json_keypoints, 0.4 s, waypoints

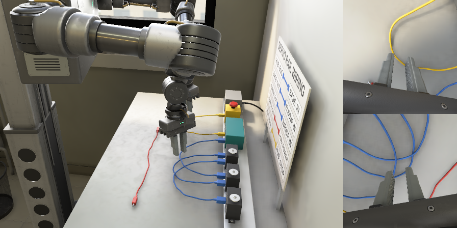R 421 -187 77, 9 -11 -99, -81 -58 -1, 21. L 465 79 77, 12 7 -99, 59 -81 1, 21. Base. Camera 363 -1007 681, 3 87 -50, 100 -3 1
{"right": {"points": [410.2, -174.5, 196.1, 437.8, -175.7, 77.5, 404.7, -199.3, 77.1]}, "left": {"points": [451.4, 69.9, 196.1, 477.2, 62.2, 77.4, 453.3, 95.2, 77.1]}, "base": [0.0, 0.0, 0.000]}

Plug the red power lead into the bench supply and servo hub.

{"right": {"points": [339.4, -258.0, 190.9, 362.4, -271.1, 72.1, 322.3, -278.1, 72.0]}, "left": {"points": [389.0, 43.5, 191.5, 414.7, 47.9, 72.6, 378.6, 66.9, 72.5]}, "base": [0.1, 0.0, 0.000]}
